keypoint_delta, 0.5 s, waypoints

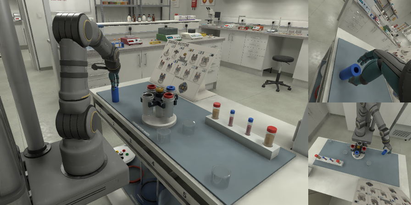R -198 371 1005, -1 100 0, 1 0 100, 50, tips 12 8 104, 18 70 106, 3 71 106. Base. Camera 462, 0 42 91, 100 -1 0

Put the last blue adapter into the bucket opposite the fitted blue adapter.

R500505500500501532499501466t500514499i500489500m501490499 B500500500
